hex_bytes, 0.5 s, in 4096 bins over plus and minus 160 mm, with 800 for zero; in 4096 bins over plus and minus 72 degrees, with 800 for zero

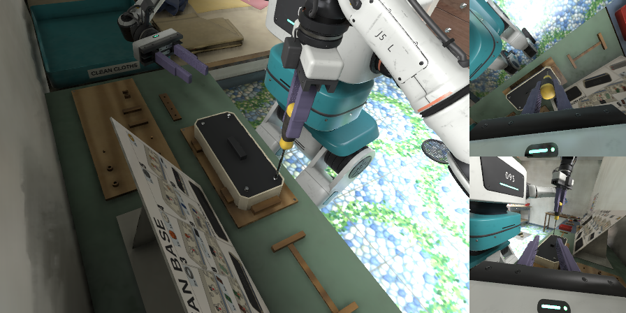R -59 439 668, 74 7 -67, -67 0 -74, 44. L 139 371 424, 0 100 0, 3 0 -100, 29. Base. Camera 583, 7 74 67, 100 -9 0

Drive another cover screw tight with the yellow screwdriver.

800800800800800800A868038037E08027FF7F0FF4800800800
